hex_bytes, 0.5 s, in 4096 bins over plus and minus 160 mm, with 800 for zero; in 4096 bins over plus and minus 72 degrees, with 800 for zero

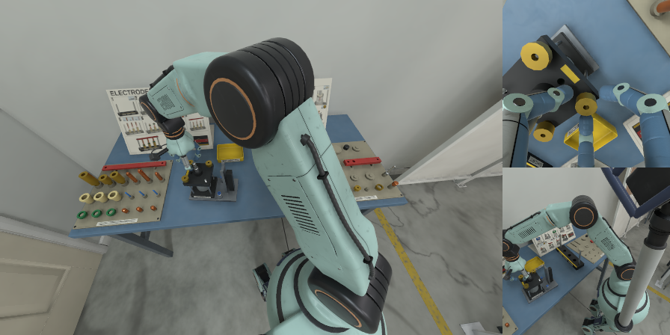R -236 512 391, 0 100 1, -31 -1 95, 35, tips 0 -26 147, 23 13 147, -22 13 146. Base. Head -24 54. Camera 1520, 0 81 58, 100 0 0

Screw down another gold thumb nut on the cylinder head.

800800800800800800D218008418007C47D380A8317DC7FE800800800800800
